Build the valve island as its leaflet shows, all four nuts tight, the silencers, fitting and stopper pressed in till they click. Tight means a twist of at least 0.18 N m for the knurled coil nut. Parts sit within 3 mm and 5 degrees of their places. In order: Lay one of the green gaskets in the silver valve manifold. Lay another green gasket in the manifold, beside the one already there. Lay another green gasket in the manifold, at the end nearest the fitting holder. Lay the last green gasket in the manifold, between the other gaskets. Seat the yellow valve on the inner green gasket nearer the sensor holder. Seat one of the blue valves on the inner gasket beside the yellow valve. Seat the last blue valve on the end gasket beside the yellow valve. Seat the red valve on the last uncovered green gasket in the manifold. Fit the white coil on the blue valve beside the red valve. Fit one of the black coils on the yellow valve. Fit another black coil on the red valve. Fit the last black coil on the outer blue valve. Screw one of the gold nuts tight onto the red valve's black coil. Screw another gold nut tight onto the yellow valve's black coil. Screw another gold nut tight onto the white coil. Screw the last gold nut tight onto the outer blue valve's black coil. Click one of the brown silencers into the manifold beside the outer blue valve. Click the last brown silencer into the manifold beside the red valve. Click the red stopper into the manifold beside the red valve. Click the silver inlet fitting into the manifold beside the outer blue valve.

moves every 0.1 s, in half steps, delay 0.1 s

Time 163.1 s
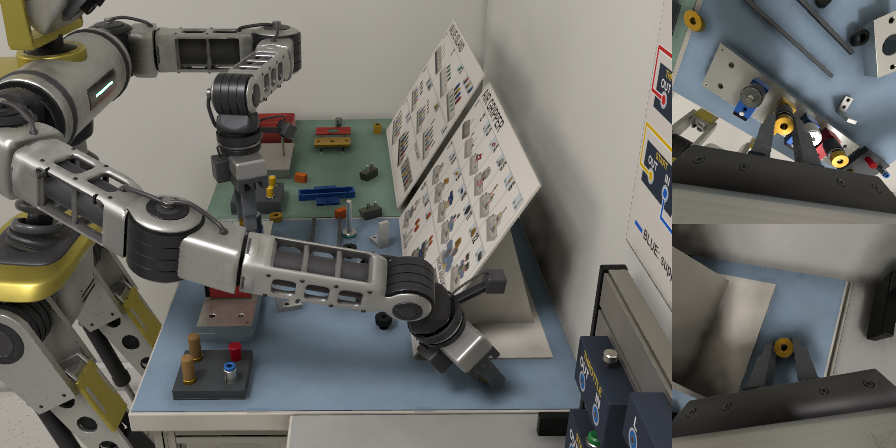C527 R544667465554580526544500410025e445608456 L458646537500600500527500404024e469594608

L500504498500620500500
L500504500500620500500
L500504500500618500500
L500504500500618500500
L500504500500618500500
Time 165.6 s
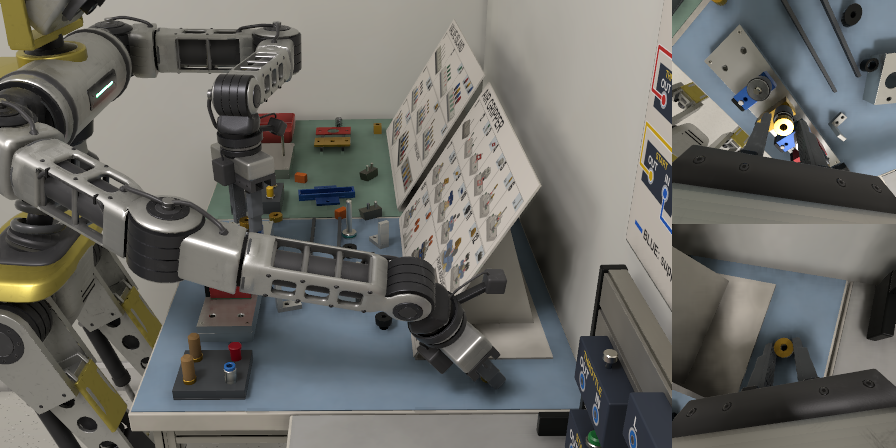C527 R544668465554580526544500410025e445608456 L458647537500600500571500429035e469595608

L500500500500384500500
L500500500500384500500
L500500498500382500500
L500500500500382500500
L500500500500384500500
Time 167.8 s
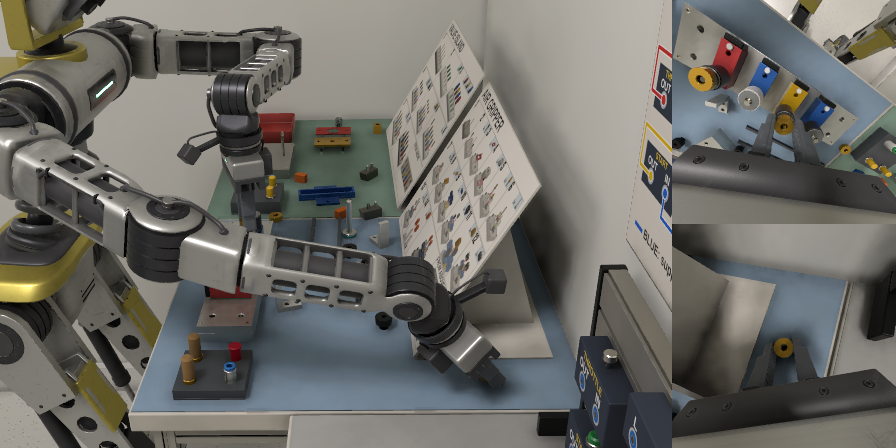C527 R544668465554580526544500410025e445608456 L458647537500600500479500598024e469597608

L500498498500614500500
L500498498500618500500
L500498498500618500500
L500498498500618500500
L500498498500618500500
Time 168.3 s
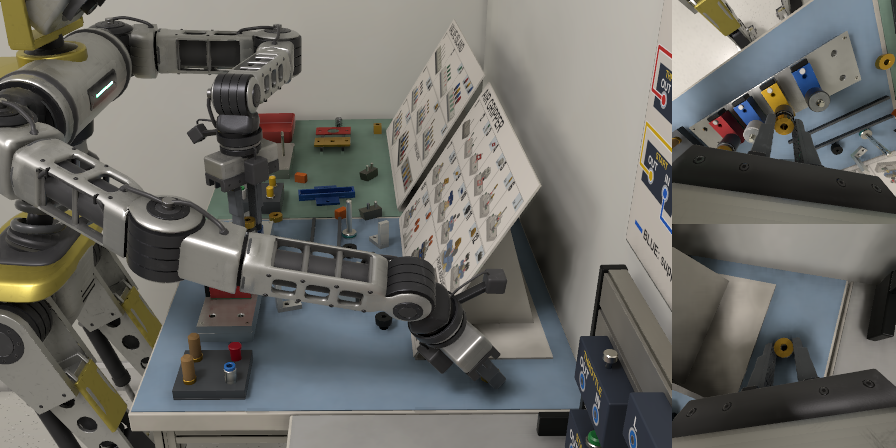C527 R544668465554580526544500410025e445608456 L458647537500600500578500563024e469596608

L500498498500616500500
L500498498500616500500
L500498498500618500500
L500498498500618500500
L500498498500618500500
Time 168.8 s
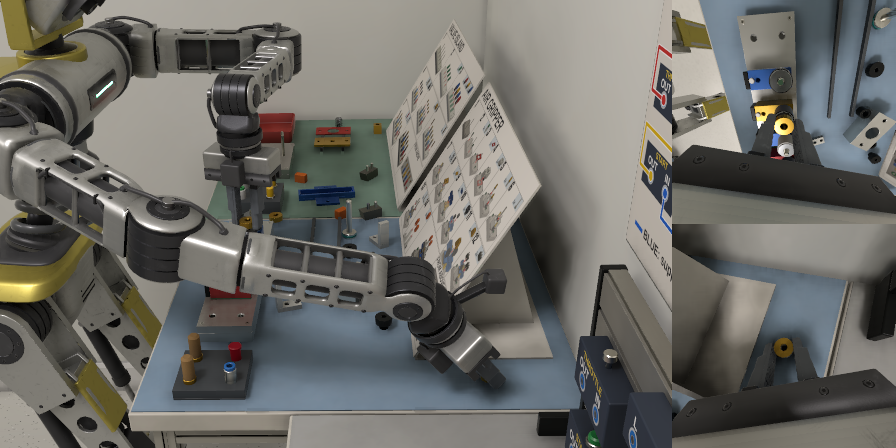C527 R544668465554580526544500410025e445608456 L458647537500600500590500457024e469595608

L500498498500618500500
L500498498500618500500
L500498498500618500500
L500498498500616500500
L500498498500616500500
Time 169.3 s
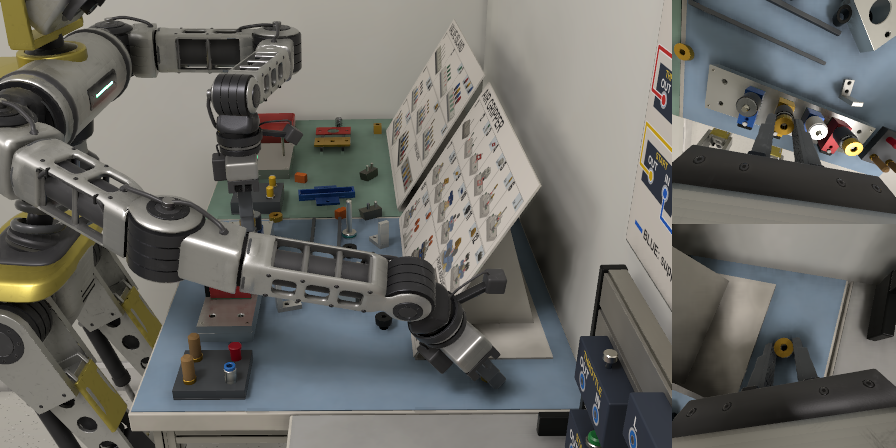C527 R544668465554580526544500410025e445608456 L458647537500600500501500400024e469595608

L500498498500618500500
L500498498500618500500
L500498498500618500500
L500498498500616500500
L500498498500606500500
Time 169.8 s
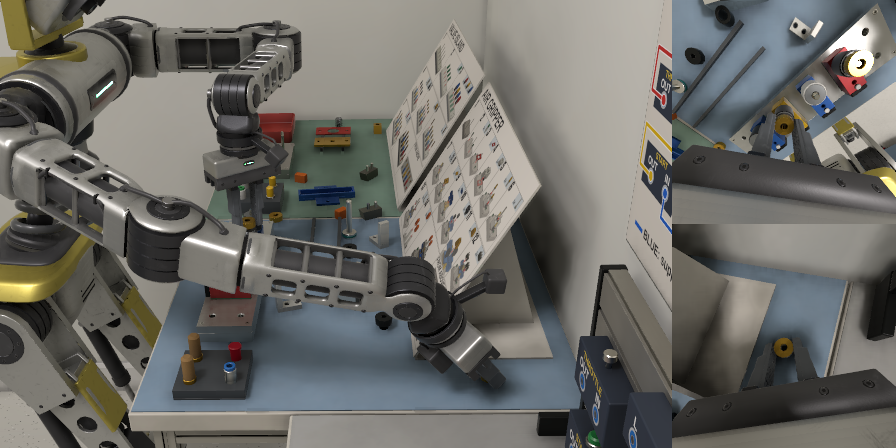C527 R544668465554580526544500410025e445608456 L458647537500600500410500456024e469594609

L500496498500568500500
L500496498500530500515
L500496498500510500511
L500498500
hold
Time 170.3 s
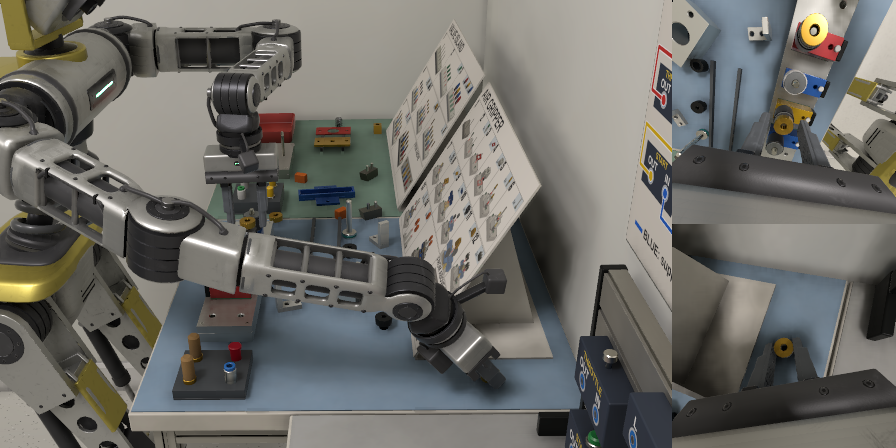C527 R544668465554580526544500410025e445608456 L458646537500600500400500498039e469594608

hold
hold
L500500500500494500500
L500500500500468500500
L500500500500438500500
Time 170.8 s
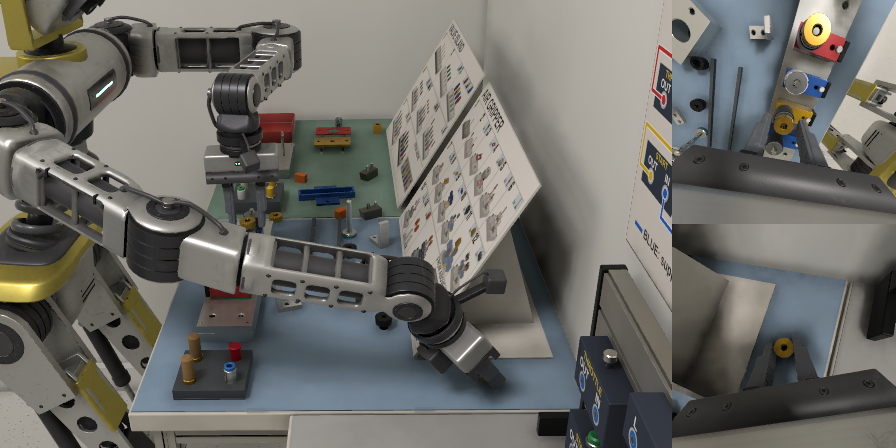C527 R544668465554580526544500410025e445608456 L458646537500600500400500493035e469594609

L500500500500412500500
L500500500500394500500
L500500500500384500500
L500500500500382500500
L500500500500384500500
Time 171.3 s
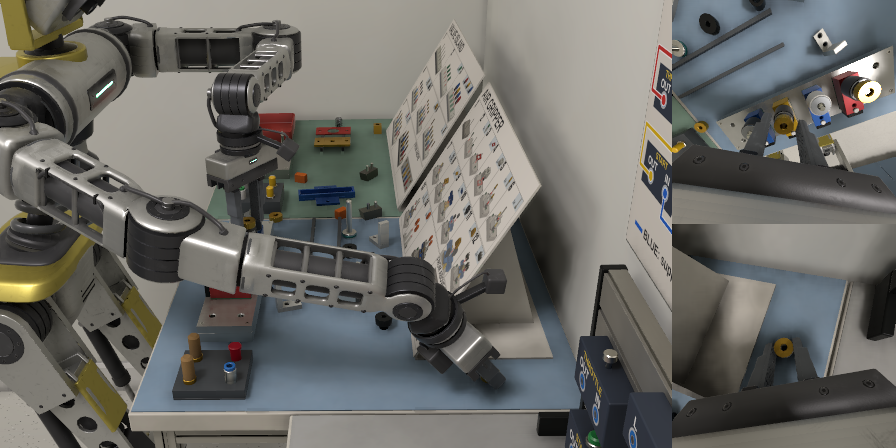C527 R544668465554580526544500410025e445608456 L458646537500600500447500415035e469594608

L500500500500384500500
L500500500500382500500
L500500500500382500500
L500500500500384500500
L500500500500384500500
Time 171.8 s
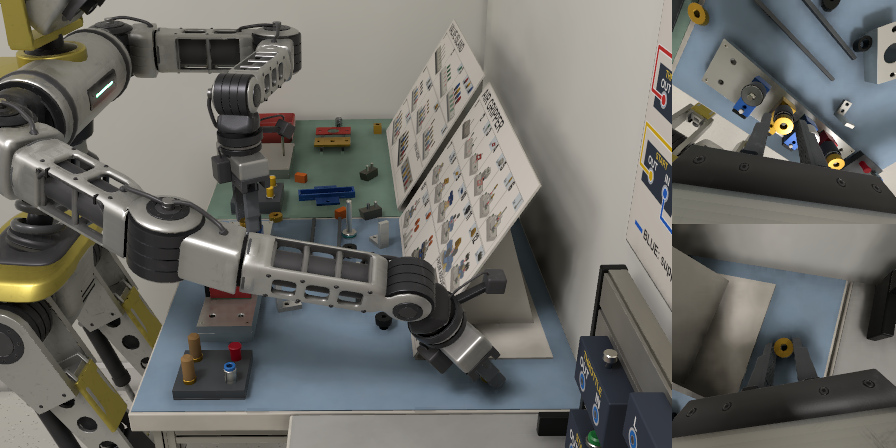C527 R544668465554580526544500410025e445608456 L458646537500600500553500415035e469595608

L500500500500384500500
L500500500500382500500
L500500500500382498500
L500500500500384498500
L500500500500384500500
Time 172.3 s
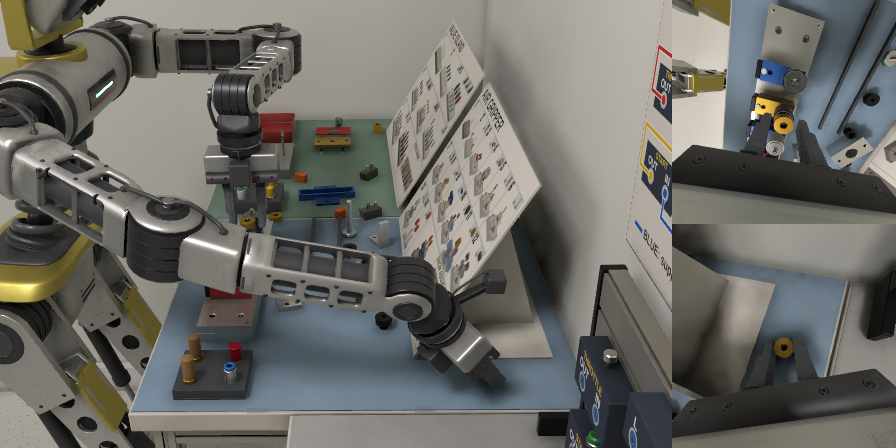C527 R544668465554580526544500410025e445608456 L458646537500600500599500511035e469595608

L500500500500382500500
L500500500500382500500
L498502500500384500500
L500502500500384500500
L500500500500384500500
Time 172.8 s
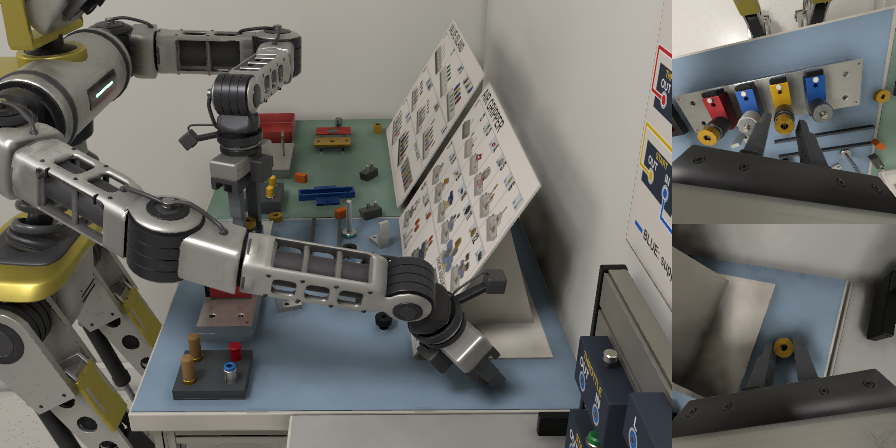C527 R544668465554580526544500410025e445608456 L458647537500600500533500594035e469596608

L500500500500386500500
L500500500500394500500
L500500500500430500500
L500500500500470500477
hold
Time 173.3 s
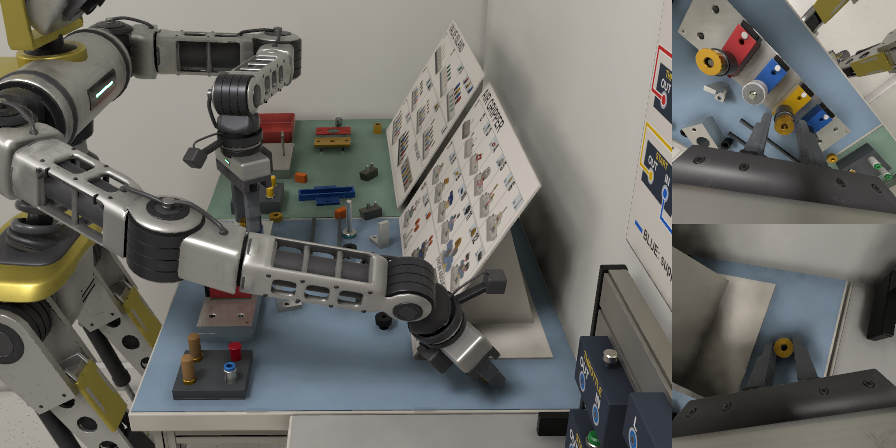C527 R544668465554580526544500410025e445608456 L458647537500600500450500586035e469597608

L500500500500498500500
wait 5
L502500498
hold
hold
L502500498500532500500
L502500498500566500500
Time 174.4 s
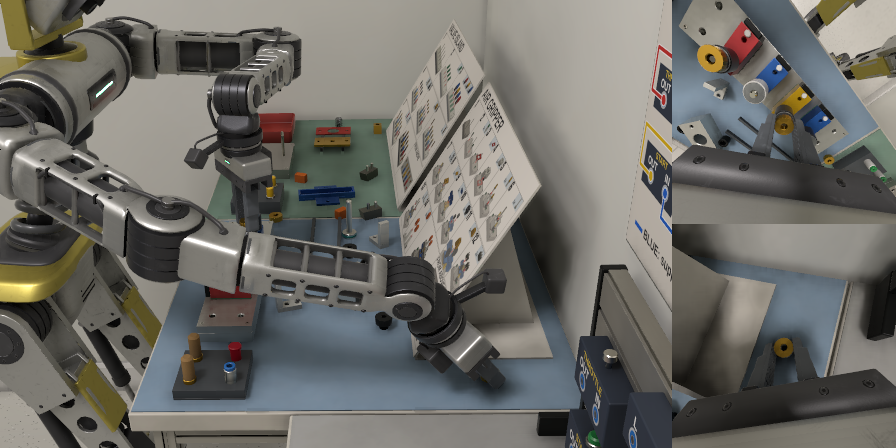C527 R544668465554580526544500410025e445608456 L458647537500600500451500587024e469597608

L502500498500592500500
L502500498500610500500
L502498498500616500500
L502498498500618500500
L502498498500618500500
